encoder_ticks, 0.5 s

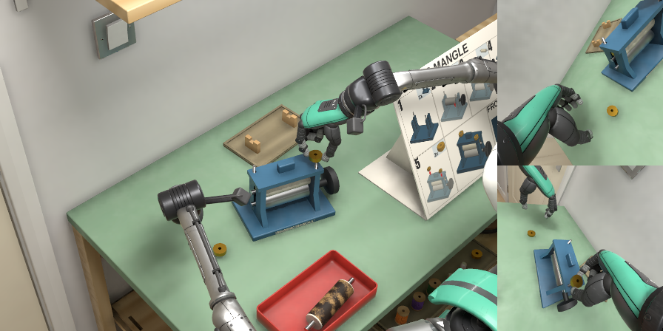R joints 115 25 -82 96 -106 75 -133, 568 38 974, 0 0 -100, 90 44 0, 12, tips 15 27 124, 15 65 126, 7 44 67, -10 41 60, -21 40 55. L joints 104 64 -80 85 98 -63 -15, 631 310 903, 0 0 -100, -82 57 0, 56, tips 15 -11 124, 21 -82 126, 4 -82 125, -13 -83 121, -28 -85 109. Torso joints 144. Base. Camera -108 850 1967, 52 -49 -70, -68 -74 1
3361,2332,1110,3138,842,2904,538,12,15,27,124,15,65,126,7,44,67,-10,41,60,-21,40,55,3227,2772,1136,3012,3159,1336,1876,56,15,-11,124,21,-82,126,4,-82,125,-13,-83,121,-28,-85,109,144,0,0,2048

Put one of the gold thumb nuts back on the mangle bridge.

3359,2332,1109,3138,840,2902,539,0,15,33,123,16,59,124,6,44,68,-10,41,61,-21,40,55,3227,2772,1136,3012,3159,1336,1876,56,15,-11,124,21,-82,126,4,-82,125,-13,-82,121,-28,-85,109,144,0,0,2048
